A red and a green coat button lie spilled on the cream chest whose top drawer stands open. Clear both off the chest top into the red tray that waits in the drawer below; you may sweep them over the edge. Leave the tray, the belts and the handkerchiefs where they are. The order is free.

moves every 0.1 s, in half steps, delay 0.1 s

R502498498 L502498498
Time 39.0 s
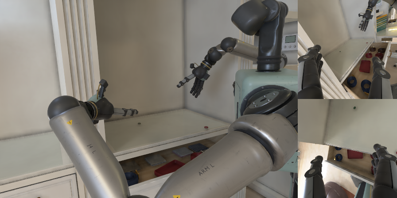C511 R551549531440580509566543562126t500425645i523574647m500574647r477574647e665514524 L468543434535508593586537464126t500576645i523426647m500426647r477426647e494571321

R502496498 L502496498
R502488498e498490502 L502488498e500490502
R502478498e498478502 L502478498e500478500
R502470498e498468502 L502470498e500468500
R502462498e498462502 L504462498e500462502
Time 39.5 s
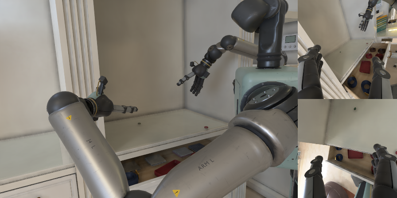C511 R551545531440580509566543562126t500425645i523574647m500574647r477574647e665510524 L468539434535508593586536464126t500576645i523426647m500426647r477426647e494567321

R502452498e496456502 L502452498e498456502
R502446498e496454502 L502448498e496454504
R502450498e496456502 L502450498e498456504
R502456498e498458502 L502454498e498458502
R502460498e498460502 L502460498e500460500
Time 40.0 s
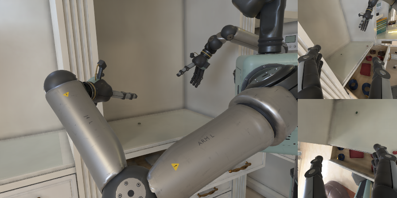C511 R551532531440580509566543562126t500425645i523574647m500574647r477574647e665498524 L468526434535508593586536464126t500576645i523426647m500426647r477426647e493555321

R502460498e498460502 L502462498e500460500
R502458498e498460502 L502458498e500460502
R502458498e498460502 L502456498e500460502
R502462498e498462502 L502460498e500462500
R502462498e498462502 L502462498e500462500
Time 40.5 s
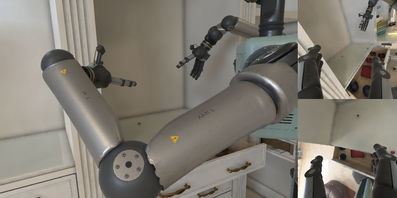C511 R551522531440580509566543562126t500425645i523574647m500574647r477574647e665490524 L468516434535508593586536464126t500576645i523426647m500426647r477426647e493547321

R502462498e498462502 L502462496e500462502
R502462498e498462504 L502462498e500462502
R502460498e498460504 L502460498e500460502
R502456498e498458502 L504456498e500458500
R502458498e498458502 L504458498e500460500
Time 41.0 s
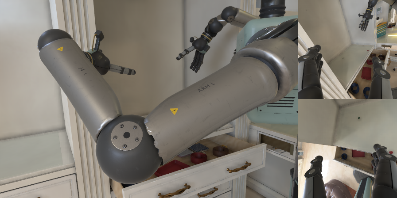C511 R551510531440580509566543562126t500425645i523574647m500574647r477574647e665477524 L468504434535508593586536464126t500576645i523426647m500426647r477426647e493534321

R502460496e498460502 L502462498e500460500
R502460496e498460502 L502460498e500460502
R502460498e498460502 L502458496e500460502
R502458498e498460502 L502458498e500460502
R504460498e498462502 L502460498e500460500
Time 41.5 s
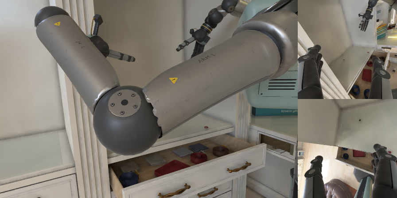C511 R551500531440580509566543562126t500425645i523574647m500574647r477574647e665466524 L468494434535508593586536464126t500576645i523426647m500426647r477426647e493523321

R504460498e498460502 L502460498e500460500
R502462498e498460502 L502462498e500460502
R502464498e498460502 L502466498e502462500
R502474498e500468502 L502474496e502470498
R502484498e498482502 L504484496e502482500
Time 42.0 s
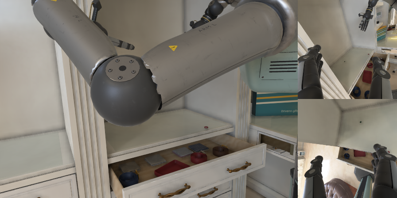C511 R551490531440580509566543561126t500425645i523574647m500574647r477574647e665456524 L468484434535508593586537464126t500576645i523426647m500426647r477426647e494513321

R502494496
hold
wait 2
Ri500501499r500501499
Ri500508497r500508497
Ri500517492r500517492 L502498498
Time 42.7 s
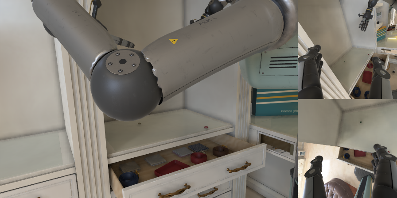C511 R551490531440580509566543562126t500425645i523574647m500574647r477574647e665456524 L468484434535508593586536464126t500576645i523426647m500426647r477426647e494512321

Ri500524486r500524486
Ri500519487r500519487
Ri500513490r500513490
hold
hold
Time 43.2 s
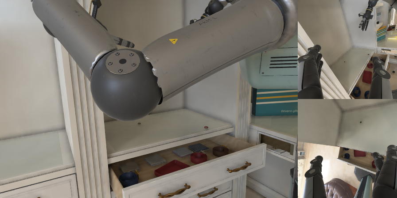C511 R551490531440580509566543562126t500424645i523601631m500574647r477601631e665456524 L468484434535508593586536464126t500576645i523426647m500426647r477426647e494512321

Ri500501499r500501499
R500504504t500503500m500498500
R496518516502502500500t500506500m500494500
R489536532502504500500t500509500m500491500
R485554546502504500500t500510500m500490500
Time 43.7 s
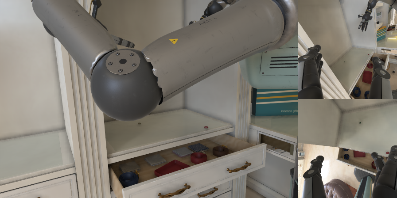C511 R549494535441580510567542561120t500430645i523603629m500567647r477603629e664456525 L468484434535508593586537464126t500576645i523426647m500426647r477426647e494512321

R483568556502506498500t500510500m500490500
R483576560504508498500t500508500m500490500
R485580560504510498500t500507499m500489499
R487582558506510498500t500506499m500489499
R489584556506512498500t500506500m500489500
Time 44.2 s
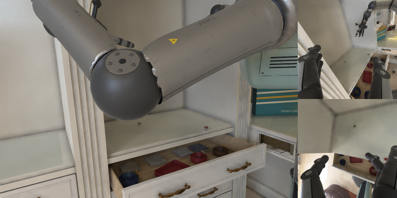C511 R545515551443581516572539557091t500442645i523603629m500551646r477603629e660459531 L468484435535508593586536464126t500576645i523426647m500426647r477426647e494512321

R493586554506512498500t500507500m500490500
R497588552506514496500t500508500m500489500
R501590548508516494500t500509500m500489500
R505592542508516494500t500509500m500488500
R513592536508516492500t500509500m500488500
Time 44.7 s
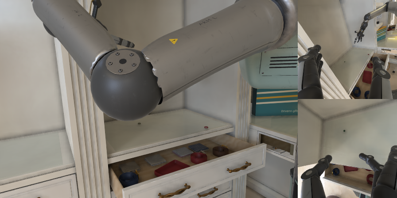C511 R544538565449582526579533551068t500451645i523603629m500537646r477603629e654461536 L468484434535508593586536464126t500576645i523426647m500426647r477426647e494512321

R519594530510518492500t500509500m500488500e470526525
R528596522510520490500t500509500m500495500
R536594515510520490500t500509500m500495500
R544592505512520488500t500510500
R550588495512520488500t500511499
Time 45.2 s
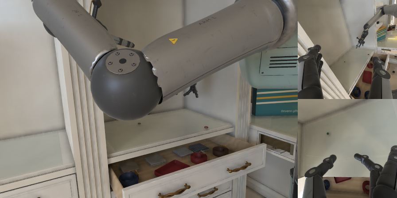C511 R552564572462583541590522539044t500463645i523603629m500525647r477603629e646466542 L468484435535508593586536464126t500576645i523426647m500426647r477426647e494512321

R556586485510520488500t500503500m500498500
R560580477510522488500t500507498i500497502m500487496r500497502
R565576469512522486500t500502500i500499500m500500501r500499500
R567572463512520486500t500505500i500501499m500503501r500501499
R571570459510518488500t500501500m500504501
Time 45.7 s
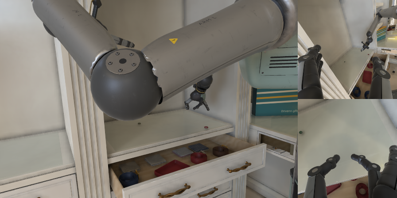C511 R570588566484581556598505521031t500472645i523601630m500520646r477601630e636476547 L468484434535508593586536464126t500576645i523426647m500426647r477426647e494512321

R567566459510518488500t500503500m500503500
R561564463510516488500
R548560473508512492500
R530552487504510494500
R516538496502506496500
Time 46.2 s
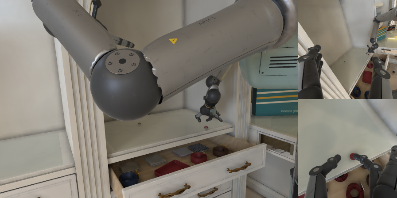C511 R584605559498577564600495508031t500475645i523603629m500523646r477603629e627489550 L468484434535508593586536464126t500576645i523426647m500426647r477426647e494512321

R506518498
hold
hold
hold
hold
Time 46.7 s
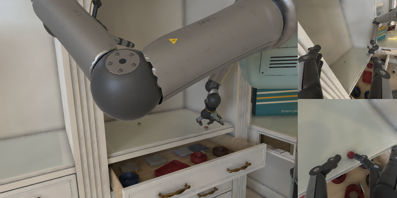C511 R585607559500577564600495507030t500475645i523603629m500523646r477603629e626491550 L468484434535508593586536464126t500576645i523426647m500426647r477426647e494512321

hold
R504496498
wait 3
R502500500
R506502502
R510504502
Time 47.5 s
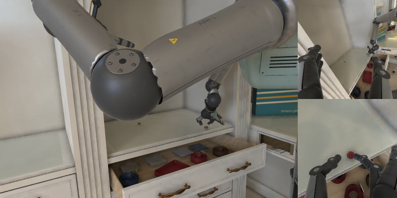C511 R585607559500577564600495507030t500475645i523603629m500523646r477603629e626491550 L468484434535508593586536464126t500576645i523426647m500426647r477426647e494512321

R512504502
R510504504
R510504504
R508506502
R504508498
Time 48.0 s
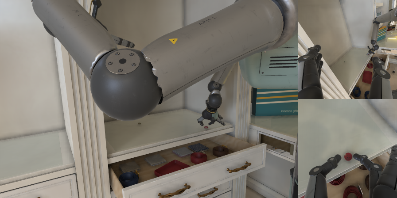C511 R587609560500577564600495507030t500475645i523603629m500523646r477603629e627490550 L468484434535508593586536464126t500576645i523426647m500426647r477426647e494512321

R502510496
R502510498
R502508498
R502508498
R502498498
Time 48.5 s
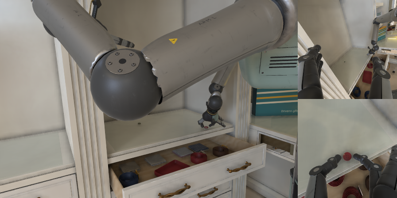C511 R587611560499577564600495507030t500475644i523603629m500523646r477603629e627492550 L468484434535508593586536464126t500576645i523426647m500426647r477426647e494512321

Rt500500501
hold
hold
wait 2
R502502498
R502504498t500502500m500499500
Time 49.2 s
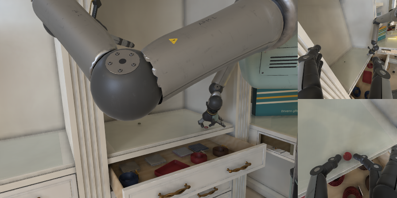C511 R587611560499577564600495507029t500476645i523603629m500523646r477603629e627491550 L468484434535508593586536464126t500576645i523426647m500426647r477426647e494512321

Rt500505500m500495500
Rt500505500
Rt500505500m500495500
Rt500506500m500495500
Rm500495500
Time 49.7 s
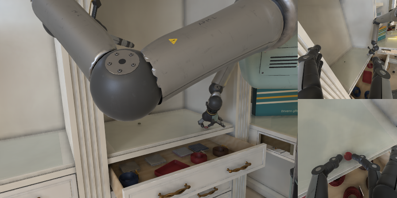C511 R587611560499577564600495507020t500480645i523603629m500517646r477603629e626491550 L468484434535508593586536464126t500576645i523426647m500426647r477426647e494512321

Rt500506500m500495500
Rt500506500m500495500
Rt500501500m500495500
Rm500495500
Rt500500499m500494500
Rm500494499
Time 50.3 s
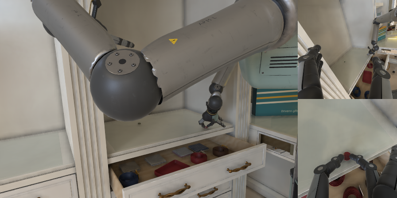C511 R587611560499577564600495507012t500482646i523603629m500512647r477603629e627491550 L468484434535508593586536464126t500576645i523426647m500426647r477426647e494512321

Rm500493499
R502504500t500503499m500497499
R502496500t500507498i500497502m500492497r500497502
R500488498t500510497i500494505m500488495r500494505
R490476490502500502500t500510497i500494505m500487494r500494505
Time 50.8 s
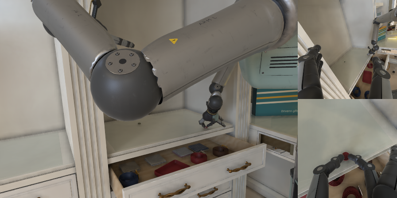C511 R588610560500577564600494507007t500483645i523600631m500508647r477600631e627491550 L468484434535508593586536464126t500576645i523426647m500426647r477426647e494512321

R480466478502498504500t500506498i500494505m500492496r500494505
R465464457504492504500t500504499i500494505m500495498r500494505
R451470439506488506500i500493505r500493505
R445482431508486508500i500493504m500494497r500493504
R445492431508484506500t500505498i500495503m500493497r500495503e466560495
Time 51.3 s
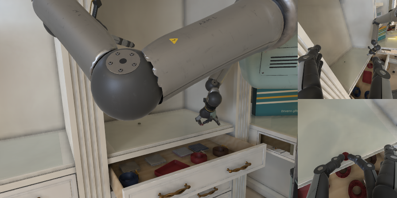C511 R578603550492575566599499514007t500484645i523592638m500508647r477592638e625492550 L468484434535508593586537464126t500576645i523426647m500426647r477426647e494512321

R443500429506482504500t500504498i500495503m500494497r500495503e474574488
R439506423506482502500i500498502m500495498r500498502e476580484
R437512421506484500500i500499501r500499501e472582480
R433514417506484500500i500501500r500501500e464586471
R433520419504486496500
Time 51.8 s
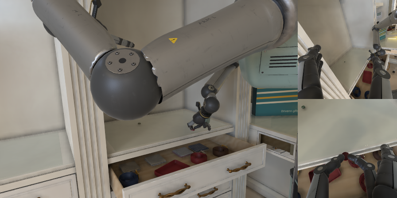C511 R560605530480571568595499530007t500484645i523587641m500508647r477587641e618511546 L468484434535508593586536464126t500576645i523426647m500426647r477426647e494512321

R433526419502488494500
R437536423498490490500i500502499r500502499
R437546427496492488500i500502498r500502498
R449564439496496486500i500503498r500503498
R459580455494498486500
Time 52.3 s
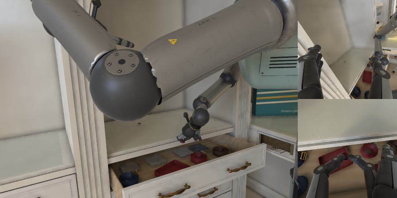C511 R541618508481573565592490539007t500484645i523590639m500508647r477590639e606540530 L468484434535508593586536464126t500576645i523426647m500426647r477426647e494512321

R472590476492500486500i500499500m500493497r500499500
R484594496492500488500t500505498i500499501m500492496r500499501
R492584508492500490500t500506498i500497502m500491496r500497502
R494566512494500494500t500507497i500495503m500490495r500495503
R498540508496500496500t500508497i500498501m500489495r500498501
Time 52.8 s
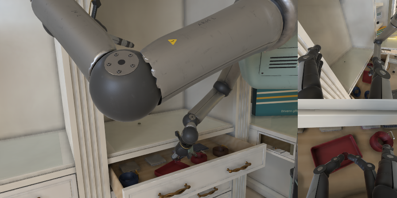C511 R536639506489578561590482539007t500484645i523589640m500508646r477589640e597546522 L468484434535508593586536464126t500576645i523426647m500426647r477426647e494512321

Ri500497501m500488494r500497501
Rt500507497i500497502m500490495r500497502
Rt500505498i500496502m500494497r500496502
Rt500504499i500498501m500495498r500498501
R504512502i500502498r500502498
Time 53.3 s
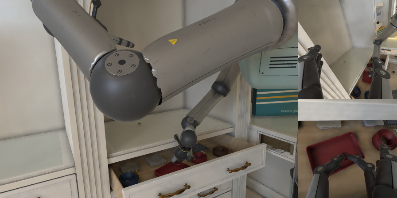C511 R536642507490579560590481540007t500484645i523583643m500508646r477583643e594547522 L468484434535508593586537464126t500576645i523426647m500426647r477426647e494512321

R506530504
R508540506i500504498r500504498
R508542506
R506538504
R502528502i500500499r500500499
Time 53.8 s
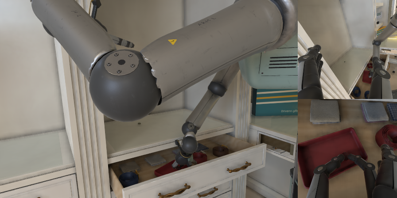C511 R537652509490579561590481539007t500484645i523588640m500508646r477588640e588547520 L468484434535508593586536464126t500576645i523426647m500426647r477426647e494512321

R504514502t500502499i500502498m500497499r500502498
R508502502t500498499i500508494m500505499r500508494
R510498502t500493500i500511492m500513500r500511492
R510496504t500492500i500510493m500515500r500510493
Ri500507495m500511501r500507495
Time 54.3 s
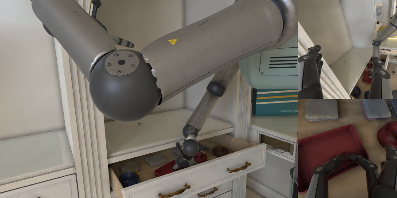C511 R539654510490579561590482539017t500481645i523595635m500515646r477595635e587546520 L468484434535508593586536464126t500576645i523426647m500426647r477426647e494512321

Ri500504497r500504497
Ri500504497r500504497
hold
R502498500500500502500
R504484496
R506460490
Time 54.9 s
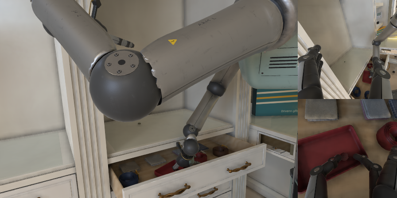C511 R539654510489579561590482539029t500476645i523603629m500523647r477603629e588546521 L468484434535508593586536464126t500576645i523426647m500426647r477426647e494512321

R508436488
R506416490
R500404496
R494398504e576510493
R490396514502500500500
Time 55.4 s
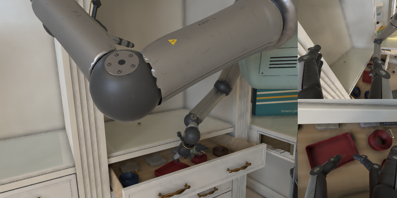C511 R540636507489579560590483540029t500476645i523603629m500523647r477603629e600546523 L468484434535508593586536464126t500576645i523426647m500426647r477426647e494512321

R486400522
R477406532502496502500
R471412542502494504500
R465418551502496504500
R459426559502496504500
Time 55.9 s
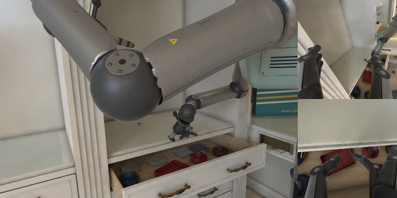C511 R532608515486579559589484543029t500476645i523603629m500523647r477603629e618549518 L468484434535508593586536464126t500576645i523426647m500426647r477426647e494512321

R455438565502494504500
R453448571502492504500e482514484
R451458575502492504500e466514483
R447464579500492504500e454508497
R445470581500492506500e444490521
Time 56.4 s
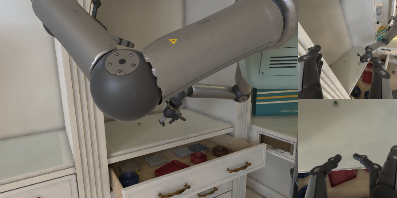C511 R518594533480579558587487548029t500476645i523603629m500523647r477603629e613553513 L468484434535508593586536464126t500576645i523426647m500426647r477426647e494512321

R445478579500492506500e441466553
R443484579500492504500e447434583
R443488577500492504500e454410595
R445494579498492506500e463406585
R445500579498492506500e465414567
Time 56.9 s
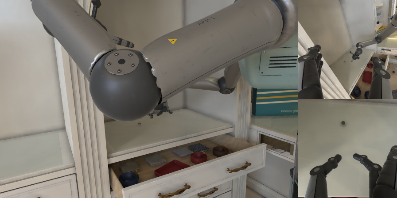C511 R504590553473578557584489554029t500476645i523603629m500523647r477603629e601541529 L468484434535508593586536464126t500576645i523426647m500426647r477426647e494512321

R445506579498492506500e459424549
R445512579500492506500e453436535
R445524575500492504500e450450521
R447534575500492504500e440462507
R451542565500492504500e438474497
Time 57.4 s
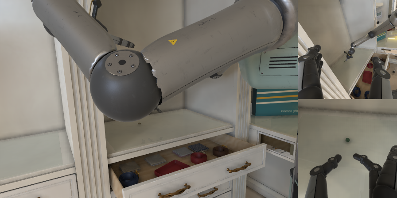C511 R487594579467577554580493559029t500476645i523603629m500523647r477603629e587520541 L468484434535508593586536464126t500576645i523426647m500426647r477426647e494512321

R461550551500494504500e436490487
R471548536500496504500e444498481
R482542520e454504479
R492528506e468506483
R498512498e484504490
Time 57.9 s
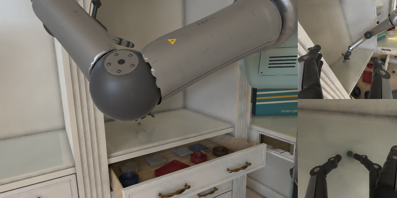C511 R479606591463577553578495562029t500476645i523603629m500523647r477603629e575518538 L468484434535508593586536464126t500576645i523426647m500426647r477426647e494512321

Re492500496
hold
R502498498500498500500
R502498498
hold
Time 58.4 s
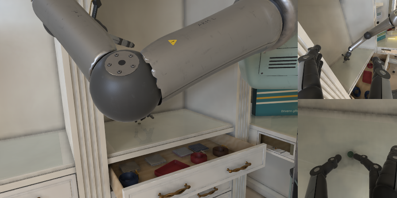C511 R479607591463576553578495562029t500476645i523603629m500523647r477603629e574518538 L468484434535508593586537464126t500576645i523426647m500426647r477426647e494513321

R502498500
R504500504
R504500508
R504500508e486494496
R504500508e484492496
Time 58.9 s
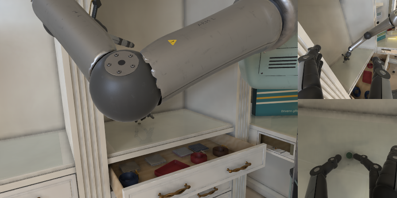C511 R479608593463577553578495563029t500476645i523603629m500523647r477603629e574518538 L468484434535508593586536464126t500576645i523426647m500426647r477426647e494513321

R504502506e486496494
R502506502e486502492
R502508498e486504492
R502508498e486504492
R502508496e484504492
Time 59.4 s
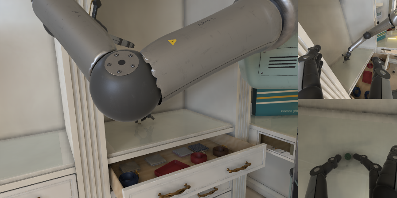C511 R479610594463576553578495563029t500476645i523603629m500523647r477603629e572517538 L468484434535508593586536464126t500576645i523426647m500426647r477426647e494513321

R502510496e484504490
R504510498e484504490
R504508498
R502496498
hold
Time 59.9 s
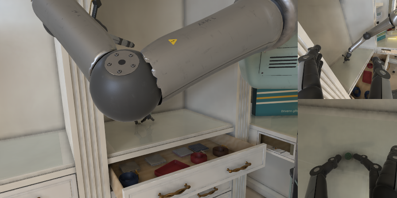C511 R479612594462576553578496562029t500476645i523603629m500523647r477603629e570518537 L468484434535508593586537464126t500576645i523426647m500426647r477426647e494512321

hold
hold
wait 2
R504500498
R504502498t500501500m500498500
Rt500504500m500495500
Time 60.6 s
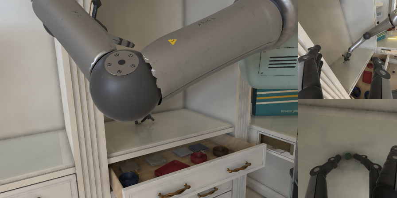C511 R479612594463576553578495563029t500476645i523603629m500523647r477603629e570517537 L468484434535508593586537464126t500576645i523426647m500426647r477426647e494512321

R502502498
Rt500504500m500495500
Rt500504500m500495500
Rt500504500m500495500
Rt500504500m500495500
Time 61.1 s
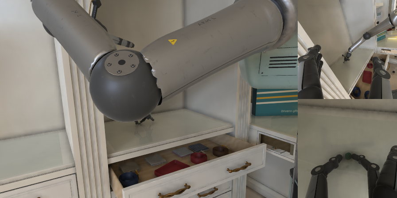C511 R479612594462576552578496563020t500479645i523603629m500517647r477603629e570518537 L468484434535508593586536464126t500576645i523426647m500426647r477426647e494512321

Rt500505500m500495500
Rm500495500
Rt500505500m500495500
Rt500501500m500498499
Rt500505498i500499501m500493497r500499501
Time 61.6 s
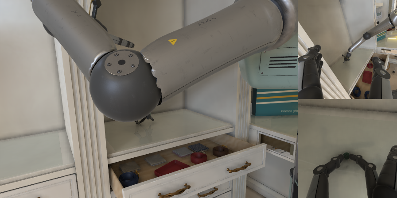C511 R479612594462576553578496563009t500483645i523603629m500510647r477603629e570518537 L468484434535508593586537464126t500576645i523426647m500426647r477426647e494512321

Rt500508497i500495504m500488495r500495504
Rt500509497i500493506m500487495r500493506
Ri500494505m500487494r500494505
R504502496500500500500i500494505r500494505
R502494496i500494505r500494505
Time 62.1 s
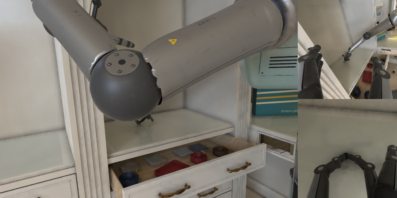C511 R479612594462576553578495562004t500486644i523596634m500508646r477596634e570517537 L468484434535508593586537464126t500576645i523426647m500426647r477426647e494512321

R502486496i500493505r500493505e492486504
R494472488t500506498m500491496e492478506
R488462474502500502500t500503499m500495498e500480508
R491456448502498506500i500499500m500497499r500499500e516480516
R501454428502498508500i500501499r500501499
